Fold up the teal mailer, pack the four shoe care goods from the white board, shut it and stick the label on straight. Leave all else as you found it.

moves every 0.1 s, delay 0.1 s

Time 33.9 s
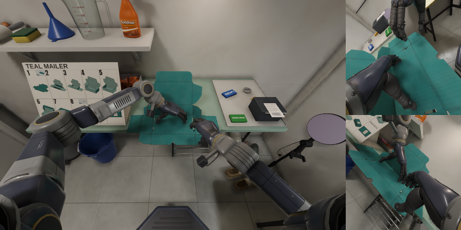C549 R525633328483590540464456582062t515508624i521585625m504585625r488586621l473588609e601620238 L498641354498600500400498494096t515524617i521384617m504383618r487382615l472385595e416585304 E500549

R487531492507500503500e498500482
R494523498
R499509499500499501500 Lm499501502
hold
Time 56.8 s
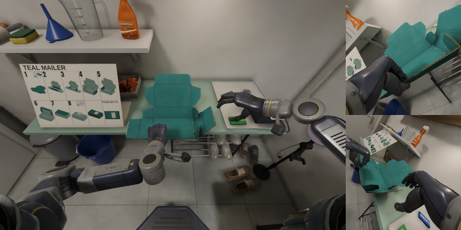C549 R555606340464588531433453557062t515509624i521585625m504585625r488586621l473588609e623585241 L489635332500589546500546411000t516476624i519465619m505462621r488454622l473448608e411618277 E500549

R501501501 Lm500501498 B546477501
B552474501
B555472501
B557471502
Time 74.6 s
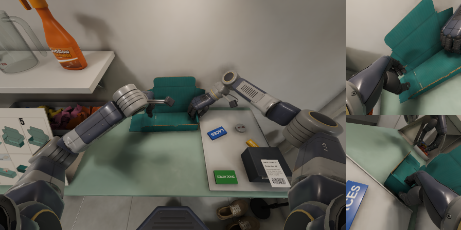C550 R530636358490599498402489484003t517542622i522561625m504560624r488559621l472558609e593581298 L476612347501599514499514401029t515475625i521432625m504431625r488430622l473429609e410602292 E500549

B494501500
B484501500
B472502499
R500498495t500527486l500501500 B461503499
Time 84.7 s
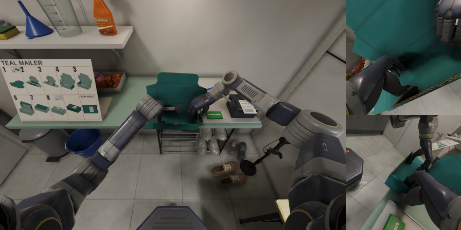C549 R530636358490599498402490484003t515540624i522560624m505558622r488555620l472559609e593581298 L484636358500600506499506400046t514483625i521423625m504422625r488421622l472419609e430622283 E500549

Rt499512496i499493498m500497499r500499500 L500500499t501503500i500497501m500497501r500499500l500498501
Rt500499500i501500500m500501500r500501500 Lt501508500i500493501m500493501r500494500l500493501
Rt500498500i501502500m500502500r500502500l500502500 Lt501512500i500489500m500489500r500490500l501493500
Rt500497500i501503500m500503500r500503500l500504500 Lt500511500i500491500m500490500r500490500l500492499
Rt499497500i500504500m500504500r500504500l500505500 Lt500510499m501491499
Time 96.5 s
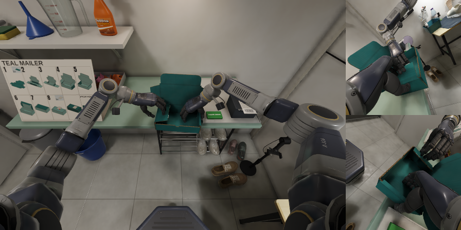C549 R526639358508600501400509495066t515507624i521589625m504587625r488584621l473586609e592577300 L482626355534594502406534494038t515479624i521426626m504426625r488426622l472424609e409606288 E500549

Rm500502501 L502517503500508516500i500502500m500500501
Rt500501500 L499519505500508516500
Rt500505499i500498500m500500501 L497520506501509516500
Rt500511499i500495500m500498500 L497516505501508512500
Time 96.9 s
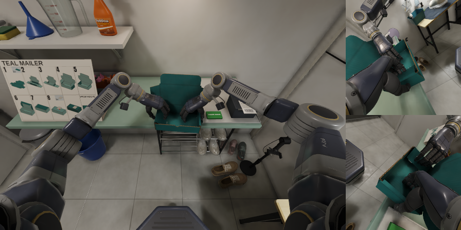C549 R526639358508600501400508495068t515505625i521589626m504588625r488584621l473586609e592576300 L483633356511599499401511506038t515479624i521426626m504426625r488426622l472424609e413598297 E500549

Rt501518499i500491500m500497500 L498508502i500501499
Rt500512500i500494500m500498500 Lm501501500
Rt500507500i500496500m500499500 Li500502499
Rt500504500i500497500 L499500500
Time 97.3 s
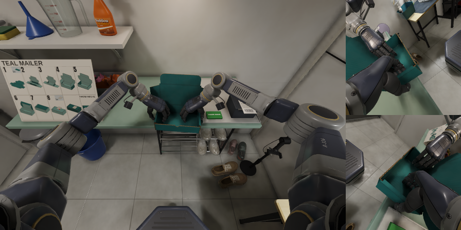C549 R526639357508600501400508495063t515509624i521588625m504586625r488584621l473586609e592577300 L482637357500600500401501514038t515479624i521426625m504426626r488426622l472424609e416595300 E500549

Rt500501500i500499500m500502500 Lm500501500
Rt500499500i500500501 L499500501500501500500t500496500i500499500r500505500l500505500
L498501502500502499500
Rt500499500i500501500 L497501503500502498500t500496500r500505500
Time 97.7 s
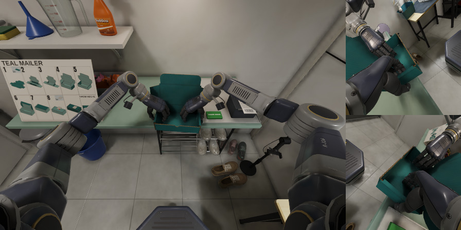C549 R526639357508600500400508495064t515508624i521588625m504586625r488584621l473586609e592576300 L482637357501600500401501514037t515479624i521426625m505427626r488427622l472425609e416595300 E500549

Rt500499500 L496502504500502498500t500496500i500499500r500501500l500505500
Rm500501500 L496501503500501498500t500496500l500505500
L497500501499501497500l500505500
L497499500499500497500t500497500i500499500l500505500
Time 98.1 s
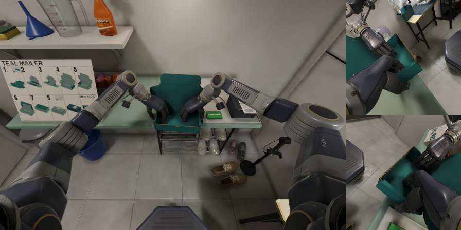C549 R526639357508600500400508495066t515507624i520587625m504587625r488584621l473586609e592576300 L481638359503600500402503517033t515474624i521425625m505427626r488430622l472431609e417595301 E500549

L497498501500500497500t500497500l500505500
Rt500499500 L497498500500500497500t500497500l500503500
Rm500501501 L497498499499499497500t500497500l500500499
Rt500501500i501500501m500500501r500503500l500499500 L497498499t500497500
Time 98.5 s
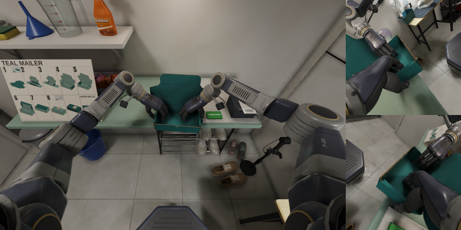C549 R526639357508600501400508495067t515506624i520588625m504588624r488584621l473586609e592576300 L480637359508600499402508518029t515470624i521424625m504426626r488429622l472436610e417596300 E500549

Rt500501500r500505500l500504500 L498498500500500499500
Lt500497500
Lt500497500l500500501
hold
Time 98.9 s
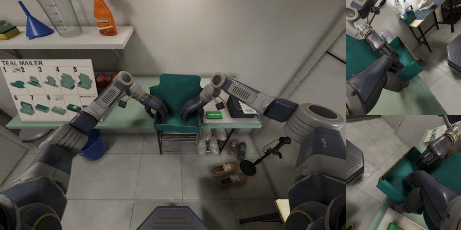C549 R526639357508600501400508495066t515506624i521588625m504588625r488588621l472590609e592576300 L480637359510599498402510518027t516467624i521424625m504426626r488429622l472435609e417596300 E500549

Lt499497500
hold
L499499499500499499500t500497500
L499499499500499498500t501496498i500503500m500503499r500502499l500495499
L499498499500500497500t502482493i499510499m500507498r500504499
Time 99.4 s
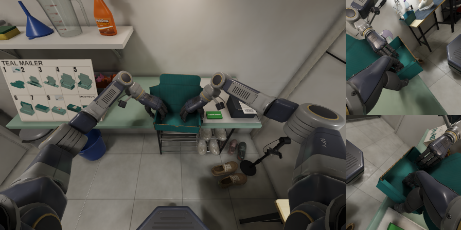C549 R526639357508600501400508495066t515506624i521588625m504588625r488589621l473590609e592576300 L479636359511599498402511517024t515464625i521424625m504426626r488429622l472434610e416596300 E500549

L499497499499500497500t504470485i499517497m500511497r500506498
L500497499499500497500t504468483i499517496m500511496r500506498l500498500
Rt500501500m500499500r500493500l500494500 L502497499500500497500t504470484i500516496m500510497r500506499l500502500
L502496500500500497500
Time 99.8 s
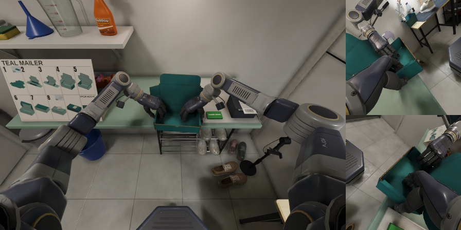C549 R526639357508600500400508495066t515506624i521587625m504588625r488589621l473590609e592576300 L479636359515599497403515517012t516458622i520430625m504431625r487432621l472429609e416597299 E500549

hold
Ri500501500 Li500512496m500506498r500503499l500502500
L503497499t503474485
Lr501504499l500502500
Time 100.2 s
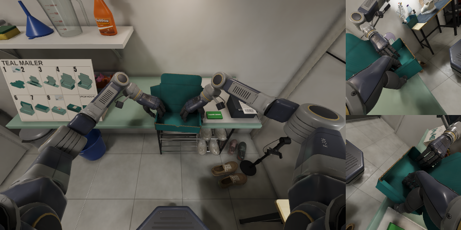C549 R526639357508600500400508495065t515506624i521586625m504587625r488582621l473584609e592576300 L479636359517599497403517517004t516454621i521435624m504435624r487436621l472432609e416597299 E500549

R503496498t500510500i500497500m500498500e500492501 L504499499501500503500m500506498r501503499
R508476498t501524498i500490500m500494500e504482501 L505501499501500508500i499513496m500507498l500502500e501491506
R509457498t502537493i500482499m500490499e505476501 L504502498502500509500t503474486
R508450497t503536491i499483498m500491499e506476498
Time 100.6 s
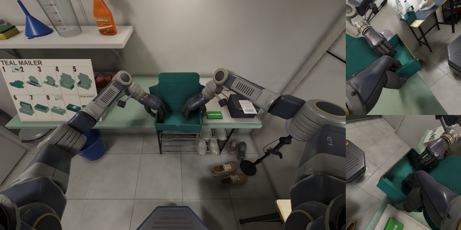C550 R528634357510600500401510495057t515512624i521583625m504585625r488582621l473584609e594573299 L479636359511599498402511517004t516454621i521435624m504435624r488436621l472434609e416596299 E500549

R501456496501503501500t503534488i499481496m500487498r500498500l500498500e507479496 L498500502t503472485m500505499r500502500
R492467497502509503500t502526490i500484496m500486498r500490500l500490500e508484495 L492500509500499500500t504470483i500510497
R486480498504513505500i500487497m500487498r500486500l500486500 L488500514500498500500
R482490499505515506500t501512496m500491499r500486500l500486500 L486500515500498501500t504468482i500508498
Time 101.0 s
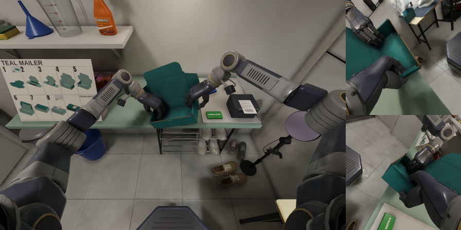C549 R528616356508600502400508504007t517544618i521564623m504567623r488576621l473578609e597563297 L477636361508600499402508516006t515457623i521437623m504435624r488437621l473435609e416594300 E500549

R481496498505516507500t501508498i500490498m500495500r500489500l500490500 L484501514500498502500
R480499497504516507500t500502501i500495500m500499502l500494500 L483501514500497502500
R480499497505516507500t500498501i500498500m500501501l500500501 L482501515500497502500
R480498498505516507500t501497501i500502500m500503501l499500500 L483501514500497502500
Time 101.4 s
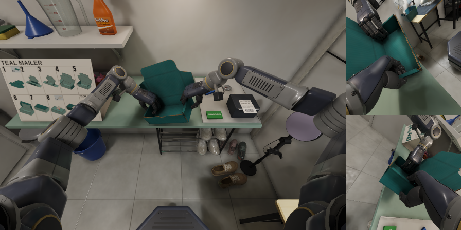C550 R520615356501600508404499528007t515540621i521561624m504563624r488563621l473568609e601563294 L470636368509600499401509514006t513457623i521438623m504434624r488433621l472434609e418590303 E500549

R481499498505517508500t502496501i500504501e502490498 L483501514500496502500t508469482i499506498r500506498l500502500
R481500499506517507500t500498502i500501501m500499501l500498499e499483500 L483501515500496502500
R481500499506517507500t500497502m500499501l501499500e494479503 L482501515500496502500
R480499498506517507500t500498501i500499500e491480505 L480503515499496502500i500505499r500506498
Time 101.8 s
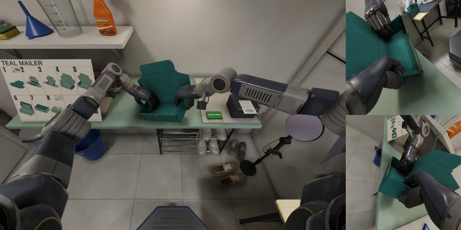C549 R512616356495599514412489547015t516535622i521564625m504565624r488564622l472571609e601559294 L465636374508600500401508512006t512457623i521438623m504433625r488431621l473431609e422586306 E500549

R479499498506517507500t500498500l501499500e489485507 L484503512499496502500
R479501498506516506500i500501500r500498499l500500499 L490503505t511469483i500504499r499507498l498506499
R478500498506516506500t501500500l500501500
R476499500506517507500t503502500 Lt513468482i499502499r499506498l497506499
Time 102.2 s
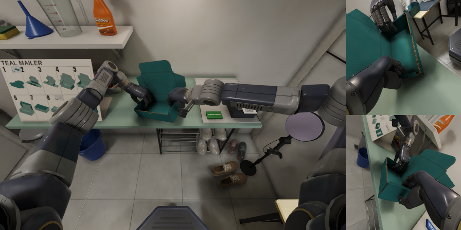C549 R502617356491597524429477567021t511527624i521563625m504564625r488564622l472575609e596553297 L459636378508600499401508511006t511457623i521440623m504433625r488429621l474427609e429580310 E500549

R475500501506517507500l500499500e481539514 Le502500500
R473502499506517507500t509504500i500505501m500505500r500506500l500495500e473536515 Lt514467481
R471502498506517508500t514510499l500496500e470535514 Lt515466481i500499500m500505498
R470502498505516508500t519517499e467532513 Li500506498m500503499r499503500l497505500
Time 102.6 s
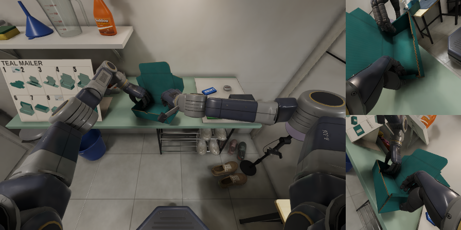C549 R493617357491594534451466580042t499509623i521566625m504566625r488566621l472573609e590567303 L457636379506600499401506510007t510461624i520441622m504435624r488430620l473427609e429579310 E500549

R470503499506516508500t524526500e462527513 Lt510464481m500506497r500502500l499504500
R468504501507516508500t528535500
R462507503509515509500t533541499 L513500499500499498500i500501499r500503500
R456512506512513509500t539548498 Lm500503499l498504500
